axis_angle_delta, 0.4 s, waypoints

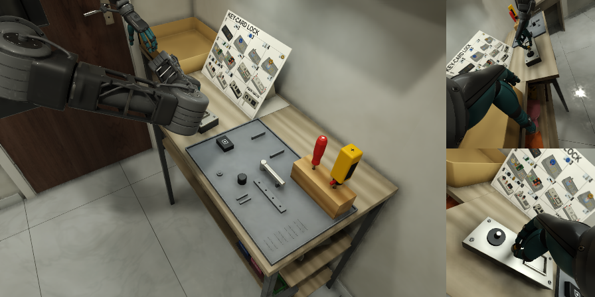R 492 35 64, -5 2 -100, 99 15 -5, 13, tips 15 33 125, 23 62 126, 7 60 126, -10 43 56. L 453 394 149, 0 0 -100, -42 91 0, 96, tips 15 12 123, 21 -106 124, 4 -106 125, -13 -107 122. Base. Camera 93 -871 783, 37 60 -71, 85 -53 -1

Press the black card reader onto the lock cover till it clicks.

right position: 0.0 -0.6 2.9; rotation: -0.06 0.16 -0.98 0.3; gripper: 2.0; thumb: 0.0 -0.6 0.0; index: 0.0 0.5 0.0; middle: 0.0 0.8 0.0; ring: 0.0 -0.2 0.7
left position: 0.0 0.0 0.0; thumb: 0.0 0.0 0.0
base: 0.0 0.0 0.0
